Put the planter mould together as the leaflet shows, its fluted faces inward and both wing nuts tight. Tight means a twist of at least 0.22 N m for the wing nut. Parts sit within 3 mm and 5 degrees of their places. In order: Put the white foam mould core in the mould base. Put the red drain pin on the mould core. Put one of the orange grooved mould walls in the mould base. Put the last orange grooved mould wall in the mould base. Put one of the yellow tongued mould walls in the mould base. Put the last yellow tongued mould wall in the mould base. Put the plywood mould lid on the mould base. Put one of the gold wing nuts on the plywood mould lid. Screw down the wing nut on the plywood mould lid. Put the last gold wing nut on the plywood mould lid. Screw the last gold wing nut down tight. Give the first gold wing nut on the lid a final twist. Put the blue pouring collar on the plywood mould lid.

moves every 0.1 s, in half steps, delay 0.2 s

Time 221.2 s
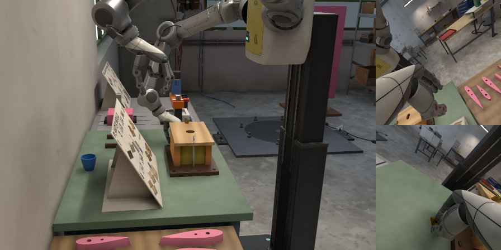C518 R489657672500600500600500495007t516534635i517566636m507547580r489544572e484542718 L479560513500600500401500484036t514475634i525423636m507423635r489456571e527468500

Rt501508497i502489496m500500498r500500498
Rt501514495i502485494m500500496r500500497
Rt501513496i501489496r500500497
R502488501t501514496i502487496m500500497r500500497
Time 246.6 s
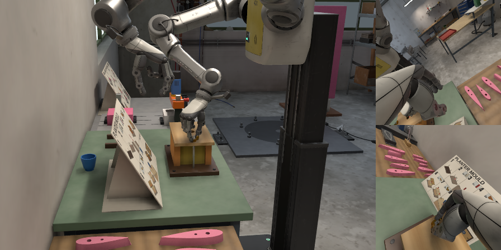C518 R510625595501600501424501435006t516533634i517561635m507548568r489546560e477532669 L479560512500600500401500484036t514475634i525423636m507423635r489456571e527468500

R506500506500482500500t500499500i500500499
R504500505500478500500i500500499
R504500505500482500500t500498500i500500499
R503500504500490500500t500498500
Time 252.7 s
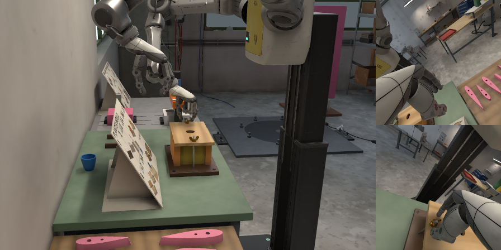C518 R503623651499600501597501477018t515528634i516575635m507547580r489544571e474510709 L479560513500600500401500484036t514475634i525423636m507423635r489456571e527468500

R502502501500506500500t500509497i501490497m500500497r500500497
R501500503499514502500t501516494i502484494
R501500503499524502500t501517494i503483494m500500496r500500497
R503500504500532500500t501517494i503482493m500500497r500500497
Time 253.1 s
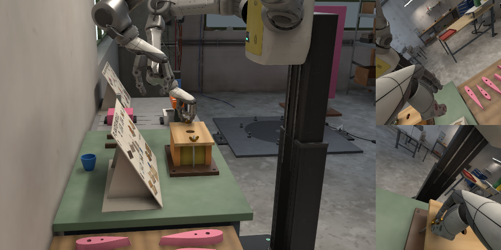C518 R503625651500600501597501476006t516535634i517566635m507547580r489544571e475511709 L479560513500600500401500484036t514475634i525423636m507423635r489456571e528468500

R503498504500538500500t501517494i503483494m500500497r500500497
R503498504498540499500t501517494m500500497r500500497
R501500503497538501500t501517494m500500497r500501497
R501500503499526502500t501518494m500500497r500501497
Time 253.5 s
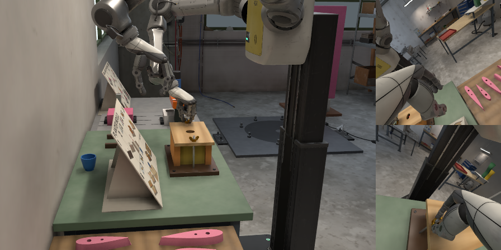C518 R503625651500600501590501456003t516537633i517565635m507547575r489544566e476512715 L479560513500600500401500484036t514475634i525423636m507423635r489456571e527468500

R503500504499514502500t501518494i502483494m500500497r500501497
Rt501518494m500500497r500501497
Rt501518494m500501497
Rt501518494r500501499
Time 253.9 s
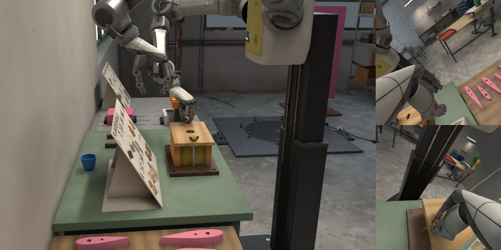C518 R503625651499600501580501440003t516536633i518564635m507547572r489545563e478512721 L479560513500600500401500484036t514475634i525423636m507423635r489456571e527468500

Rt501518494
R503500504500506500500t502518494
R501500503500528500500t502518494m500501499r500501500
R501500503500552500500t502518494
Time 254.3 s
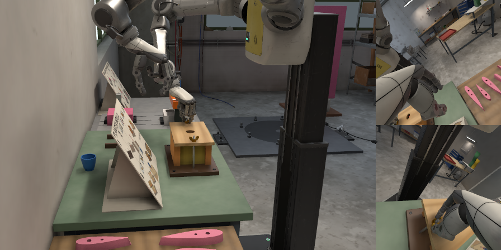C518 R503625651499600500579501439004t516536634i518564635m507548568r489546560e478513721 L479560512500600500401500484036t514475634i525423636m507423635r489456571e527468500

R501500503500566500500t502519494
R503500504500568500500t502518494i502482493
R503500504499568502500t501516494
R503500504499570502500t501516494
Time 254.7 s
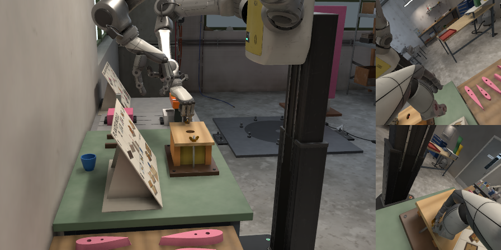C518 R503625651500600501559501419000t517539633i518562634m508549567r489547560e481513728 L479560513500600500401500484036t514475634i525423636m507423635r489456571e527468500

R504498502500570500500t501517494
R504500502498570499500t502517494
R504500502497568501500t502518494i502484494
R504500505499568502500t502519493
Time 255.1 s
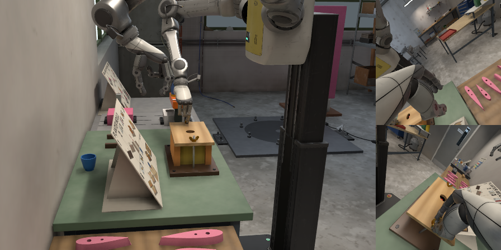C518 R503625651500600502509502400002t516537634i518562634m507549567r489547560e486515735 L479560513500600500401500484036t514475634i525423636m507423635r489456571e527468500

R504500502499570502500t502519493
R504500502500570500500t502519493
R504500502500570500500t502520493e520558506
R504500500499570502500t503520493
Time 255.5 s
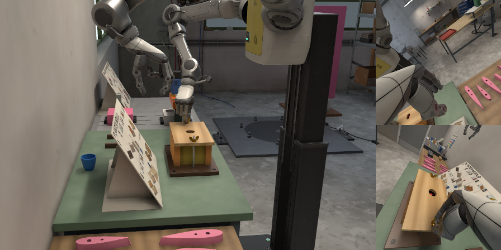C518 R503625651501600501468501405004t516536634i518563635m507549567r489547560e491522741 L479560513500600500401500484036t514475634i525423636m507423635r489456571e527468500

R504500500501570503500t503521493e515568490
R504500500500570500500t503521493
R504500500500570500500e513572475
R504500500499572502500
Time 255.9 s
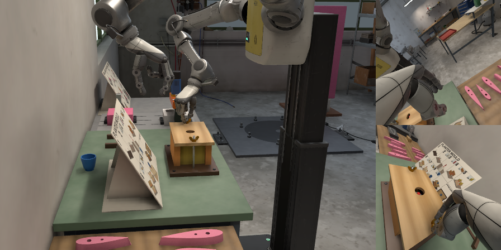C518 R504625651501600501425501434005t516535634i519563635m507549567r489547560e495534742 L479560513500600500401500484036t514475634i525423636m507423635r489456571e527468500

R505500498501572503500e516582461
R507500499502568501500
R505500498502546501500
R505500498
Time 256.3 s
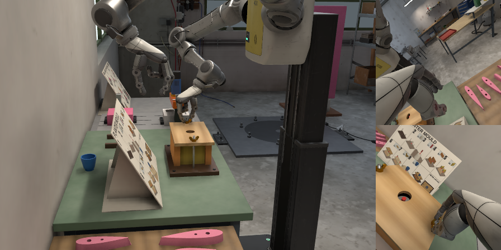C518 R504625651501600500405501470005t516535634i519562635m507549567r489547560e498548737 L479560513500600500401500484036t514475634i525423636m507423635r489456571e527468500

hold
hold
R505500498498494499500t502512497i500492497
R505500498498484499500t500499500i500499500e492480507
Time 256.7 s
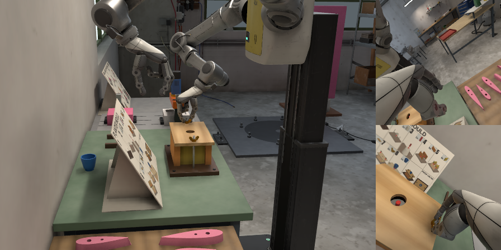C518 R504625651501600501401501487005t516534634i520562635m507549567r489547560e500554734 L479560513500600500401500484036t514475634i525423636m507423635r489456571e527468500

R505500498500482500500i500501500
R505500498500484500500
R504500497500490500500t500498500
Ri500500499m500500501
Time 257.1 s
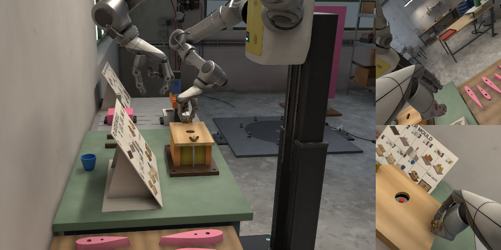C518 R504625651501600501403501476007t516534634i520565635m507549567r489547560e499551736 L479560513500600500401500484036t514475634i525423636m507423635r489456571e527468500

Rt499495500i499504500m500499503r500499502
Rt499493500i498509501m500498507r500498506
Rt499491500i498512501m499498508r500497507
Ri498509500m499499508r500498507
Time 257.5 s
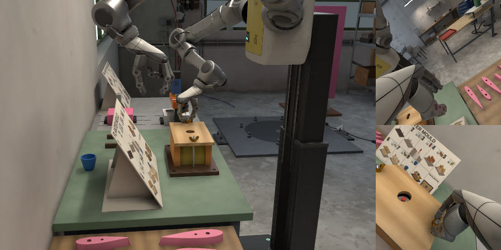C518 R504625651501600501404501473010t515531634i519566635m507549568r489547561e498550736 L479560513500600500401500484036t514475634i525423636m507423635r489456571e527468500

Rr500499505
Ri499503500m500501503
R502490501i499501500
R502470501m500500502e490482502
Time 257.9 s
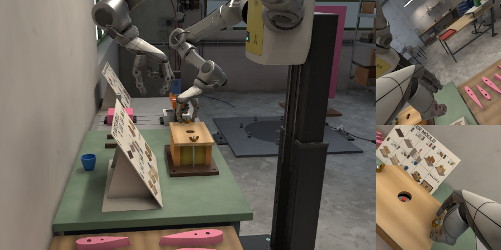C518 R504625651501600501404501473023t514523634i517577635m507546578r489544570e498550736 L479560513500600500401500484036t514475634i525423636m507423635r489456571e527468500

R492454507m500500501e484462512
R474444518e487442525
R453446532e493424542
R435450545e501408553
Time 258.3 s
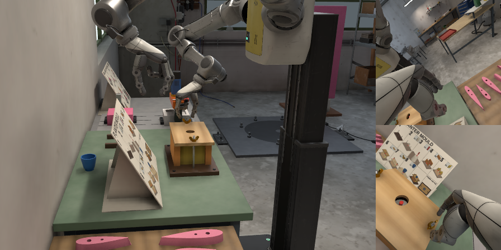C518 R503619652501600500404501473024t514522634i516579635m507547580r489544571e497547737 L479560513500600500401500484036t514475634i525423636m507423635r489456571e527468500

R427456552e509402559
R424456552e516406554
R422454553e523408551
R417454553e526410545
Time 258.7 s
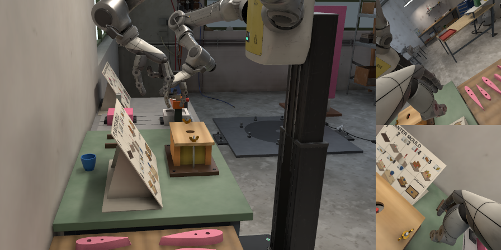C518 R491610659501600501404501473024t514522634i516579635m507547580r489544571e497530747 L479560513500600500401500484036t514475634i525423636m507423635r489456571e527468500

R417454553e526416537
R418456551e527426530 Le493502505
R420456552e525434525
R422456553e524440519
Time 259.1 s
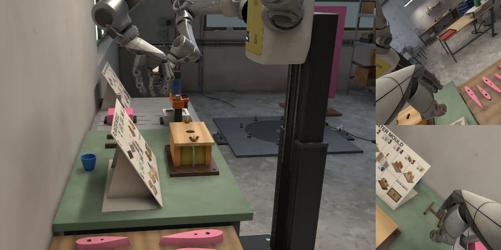C518 R472600671501600501404501473025t514522634i516579635m507547580r489544571e502512756 L479560513500600500401500484036t514475634i525423636m507423635r489456571e527468500

R428456550e521448516
R436464543e515460510
R456476531e506476501
R478486515
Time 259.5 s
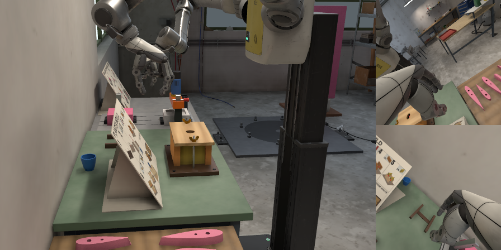C518 R456592681501600500404501473025t514522634i516579635m507547580r489544571e508499761 L479560513500600500401500484036t514475634i525423636m507423635r489456571e527468500

hold
hold
hold
hold
hold
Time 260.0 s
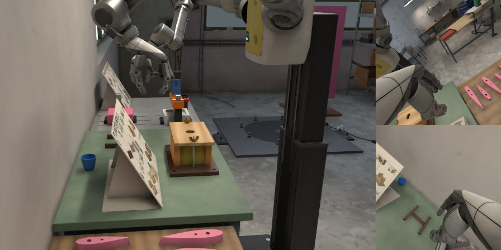C518 R452589684501600500404501473025t514522634i516579635m507547580r489544571e509496762 L479560513500600500401500484036t514475634i525423636m507423635r489456571e527468500

R504500500
hold
R503500499
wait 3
R503504499e496508498 L503504499e494510503
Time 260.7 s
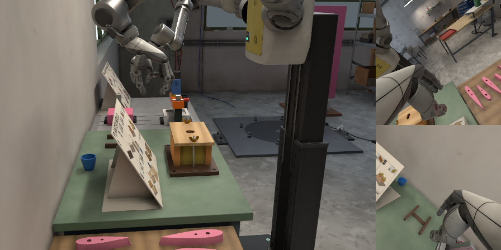C518 R452590684501600501404501473025t514522634i516579635m507547580r489544571e509496762 L479560513500600500401500484036t514475634i525423636m507423635r489456571e527468500

R503516499e496520498 L503516499e494522503
R503530499e496532498 L502530501e494536503
R502542501e496542498 L502542501e492546502
R502552501e495550497 L502552501e489552503
R502548501e495550497 L503550499e492550502
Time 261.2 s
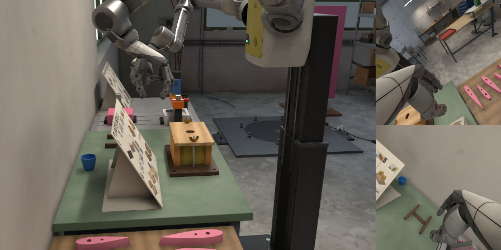C518 R452592684501600501404501473025t514522634i516579635m507547580r489544571e509500762 L479563513500600500401500484036t514475634i525423636m507423635r489456571e527471500

R503542499e496544498 L504542500e494546503
R503538499e496542498 L504538502e495544504
R504544500e496546498 L504544502e494548503
R502542501e496544498 L502542501e494548503
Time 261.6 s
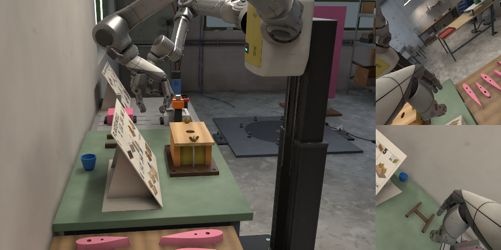C518 R452602684501600501404501473025t514522634i516579635m507547580r489544571e509509762 L479573513500600500401500484036t514475634i525423636m507423635r489456571e527481500

R502542501e496544498 L503540499e494546503
R502542501e496544498 L503540499e494546503
R503540499e496544498 L503542499e494546503
R503538499e496542498 L502540501e494546503
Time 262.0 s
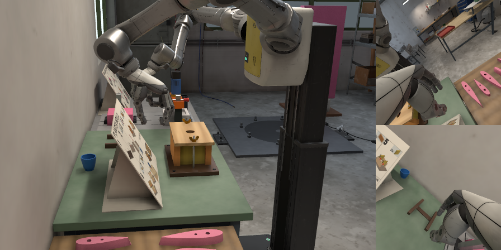C518 R452611684501600501404501473025t514522634i516579635m507547580r489544571e509518762 L479582513500600500401500484036t514475634i525423636m507423635r489456571e527490500

R503540499e496542498 L502540501e494546503
R502542501e496542498 L502540501e494546503
R502542501e496544498 L503540499e494546503
R502536501e498540499 L503538499e495544504
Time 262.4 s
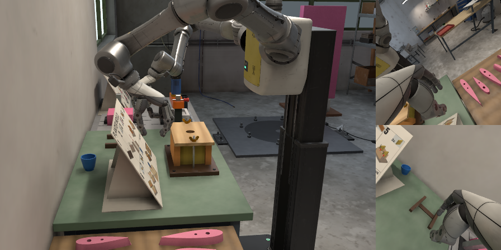C518 R452621684501600501404501473025t514522634i516579635m507547580r489544571e509527762 L479592513500600500401500484036t514475634i525423636m507423635r489456571e527498500

R503528499e500534500 L504528500e498540504
R503514499 L504516502
hold
hold
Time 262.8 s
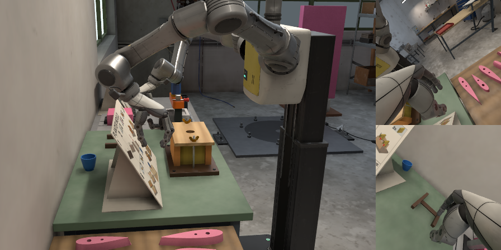C518 R452629684501600500404501473025t514522634i516579635m507547580r489544571e509535762 L479599513500600500401500484036t514475634i525423636m507423635r489456571e527507500

L503500499
hold
hold
L504468502t499504500i500497500m500497500
L502438505500498500500t499507500i500493500m500493500
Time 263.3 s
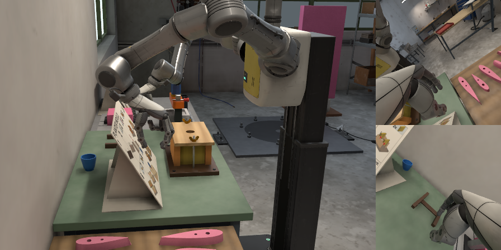C518 R452629684501600501404501473025t514522634i516579635m507547580r489544571e509536762 L479600513500600500401500484036t514475634i525423636m507423635r489456571e527508500

L485420524502490501500t498510500i500490500m500490500e500472516
L467424546504480500500t498510500i500489500m500489500e479476532
L444444567506470501500t498511500i500489500m500489500e459486544
L432466580506464501500t498511500i500490500m500490500e445500548
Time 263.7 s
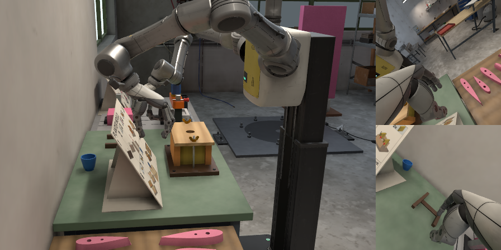C518 R452629684501600501404501473025t514522634i516579635m507547580r489544571e509536762 L479592514499600500401499483046t514480634i525418636m507418635r489456571e529504500

L429484587508462502500i500493500m500492500e441508550
L429492591507462504500m500496500e446522541
L429496591509460505500t500502500e452540526
L428500588508460506500e456556515
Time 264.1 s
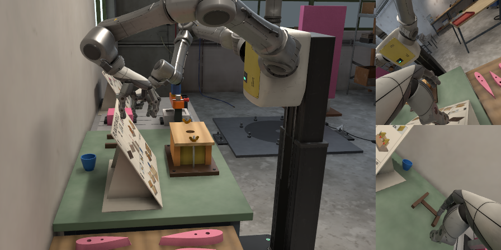C518 R452630684501600501404501473025t514522634i516579635m507547580r489544571e509536762 L465582530498600504409500460076t511495634i525403636m507403635r489456571e521502509

L429500587508460506500e457562513
L428502588508460506500e459562517
L427500590507460508500e460562519
L428502593507460508500e462550529
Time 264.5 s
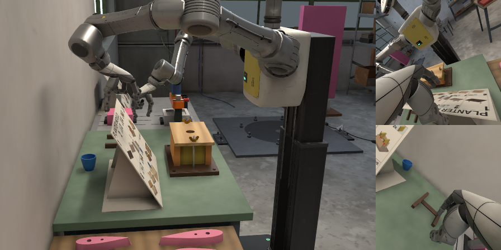C518 R452629684501600501404501473025t514522634i516579635m507547580r489544571e509536762 L450581548494600507423500436079t511497634i525402636m507402635r489456571e512510514

L429502591507460508500e462542537
L428504588506460510500e462534541
L428504588506460510500e463526548
L428506588506460510500e466516555
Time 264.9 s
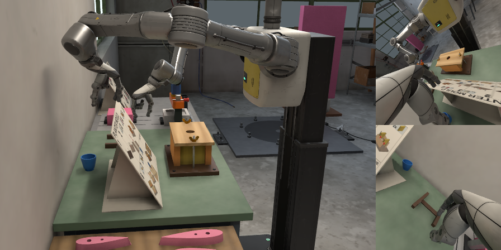C518 R452629684501600501404501473025t514522634i516579635m507547580r489544571e509536762 L434581567488599508444500417079t511497634i525402636m507402635r489456571e504519519

R503500499 L430522588503460511500e463516560
L434540585502464510500e466522563
L447566574502470510500e468536555
L460586558502476508500e474548545
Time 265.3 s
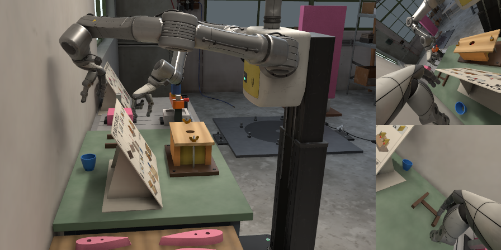C518 R452629684501600501404501473025t514522634i516579635m507547580r489544571e509536762 L419583585482598506469500405079t511497634i525402636m507402635r489456571e497523530

L477606535503484506500e479560532
L489614517502490505500
L497616505
L502614501
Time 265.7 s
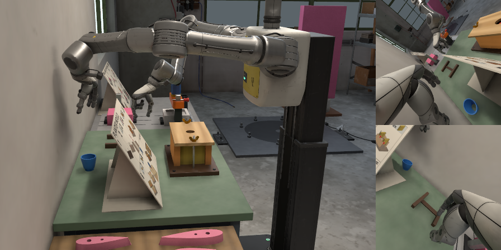C518 R452630684501600500404501473025t514522634i516579635m507547580r489544571e509536762 L410600598478597504485500401079t511497634i525402636m507402635r489456571e492530539

L503612499e491578525
L501608498e495574531
L502590496e495570531
L504568497e497556528
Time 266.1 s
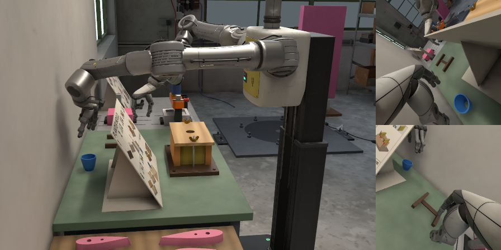C518 R452630684501600501404501473025t514522634i516579635m507547580r489544571e509536762 L409623599477597503487500401079t511497634i525402636m507402635r489456571e490545542

L504536497
L504512497
hold
hold
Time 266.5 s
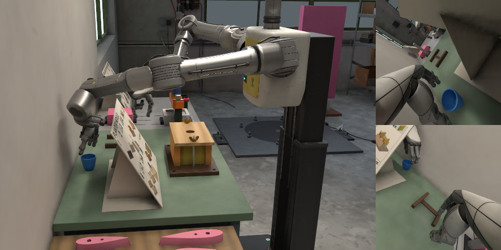C518 R452630684501600500404501473025t514522634i516579635m507547580r489544571e509536762 L409638599476597503487500401079t511497634i525402636m507402635r489456571e489555546

hold
hold
L505498496
hold
L505496496
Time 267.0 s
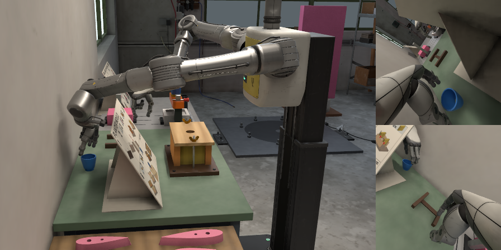C518 R452630684501600500404501473025t514522634i516579635m507547580r489544571e509536762 L408638599476597503487500401079t511497634i525402636m507402635r489456571e489555546

L505496498
hold
hold
L508516498
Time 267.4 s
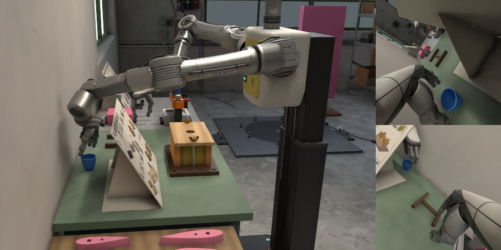C518 R452630684501600500404501473025t514522634i516579635m507547580r489544571e509536762 L409638598476597503487500401079t511497634i525402636m507402635r489456571e490555546

L511536497
L511550497
L506548497
L506540497
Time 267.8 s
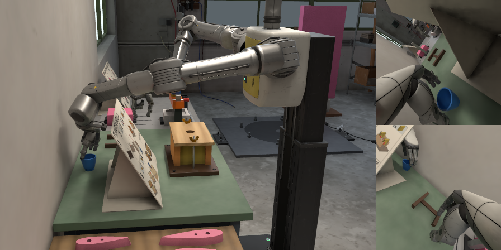C518 R452630684501600500404501473025t514522634i516579635m507547580r489544571e509536762 L410642598476597503487500401079t511497634i525402636m507402635r489456571e490558546

L505526498
L505512498
L504502497499500502500
hold
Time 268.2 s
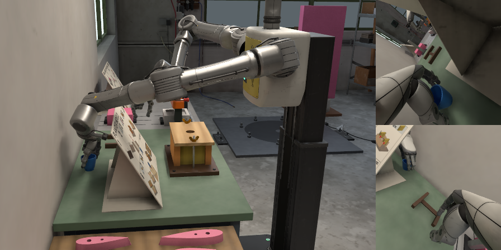C518 R452630684501600500404501473025t514522634i516579635m507547580r489544571e509536762 L410651598476597503487500401079t511497634i525402636m507402635r489456571e490564548

hold
Lt500499500i500499500m500502500
Lt501496500i500502500m500505500
hold
Lt501496500m500505500
Lt501496500i500502500m500505500
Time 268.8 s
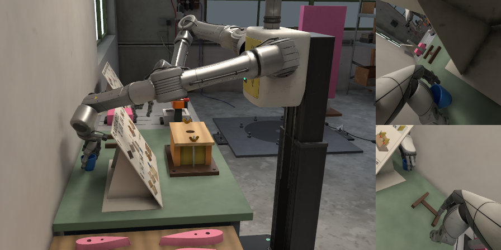C518 R452630684501600500404501473025t514522634i516579635m507547580r489544571e509536762 L410651598476597503487500401077t511496634i525402636m507404635r489456571e490565548

Lt501496500i500502500m500505500
Lt501496500i500503500m500505500
Lt501496500m500505500
Lt501496500i500502500m500505500
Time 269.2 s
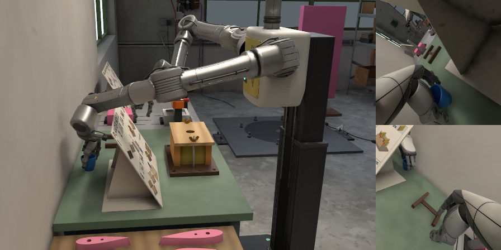C518 R452630684501600500404501473025t514522634i516579635m507547580r489544571e509536762 L410651598476597503487500401067t512491634i525405636m507410635r489456571e490565548

Lt501496500i500503500m500505500
Lt501496500m500505500
Lt501496500i500503500m500505500
Lt500501500i500503499m500500499
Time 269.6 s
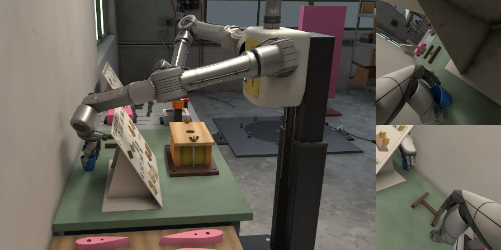C518 R452630684501600500404501473025t514522634i516579635m507547580r489544571e509536762 L410651598476597503487500401058t513486634i525408636m507416636r489456571e490565548

Li500504499
Li500504500
Li500505500
Li500505500
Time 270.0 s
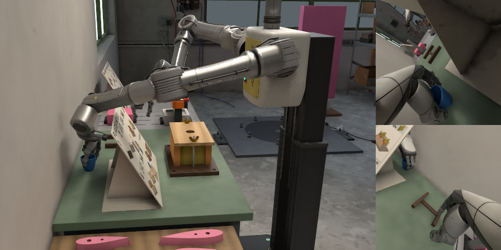C518 R452630684501600500404501473025t514522634i516579635m507547580r489544571e509536762 L410651598476597503487500401055t513486634i525412635m507417635r489456571e490565548

L504496500i500505500m500499500
L504486500i500504500
L505472498i500504500e496482500
L504456497i500505500e496470495
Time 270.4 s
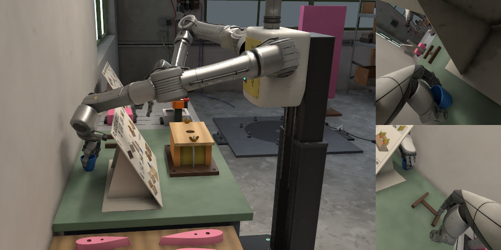C518 R452630684501600500404501473025t514522634i516579635m507547580r489544571e509536762 L410651598476597503487500401052t513486634i525418635m507417635r489456571e490565548

L504450497t500498500i501500500e498468492
L505464498t501492500i500501500m500502500r500500499
Lt501486499i500503499m500505499r500500497
Lt501485498i499507499m500507499
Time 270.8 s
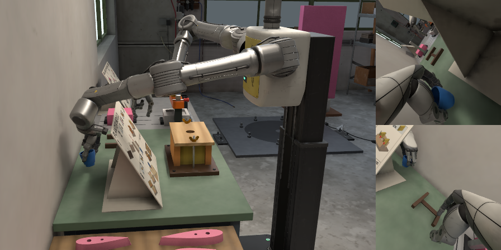C518 R452630684501600500404501473025t514522634i516579635m507547580r489544571e509536762 L410644598475597503487500401052t512487634i526422636m507416635r489456571e490558545

Lt501487498r500500497
L503494499t501486498i499510498m500508498r500500497
L504474500t501486498r500500497
L505450498t501485498r500500497
